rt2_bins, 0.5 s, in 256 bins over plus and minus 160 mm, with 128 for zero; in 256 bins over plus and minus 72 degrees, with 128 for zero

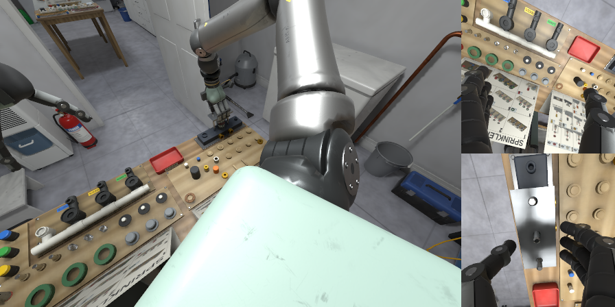R 484 -557 124, -4 -6 -100, -94 35 2, 62, tips 0 -41 145, 23 39 147, 0 39 147, -23 39 147. L 557 -67 363, 0 0 -100, 0 -100 0, 126, tips 0 76 145, 23 -74 147, 0 -74 147, -23 -74 147. Camera 96 -67 621, 33 -52 -79, -84 -54 0

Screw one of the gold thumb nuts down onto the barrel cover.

0 128 127 160 133 124 141 128 128 128 128 128 128 128 128 128 128 128 128 128 128 128 128 128 128 128 0 128 128 128 128 128 128 128 128 128 128 128 128
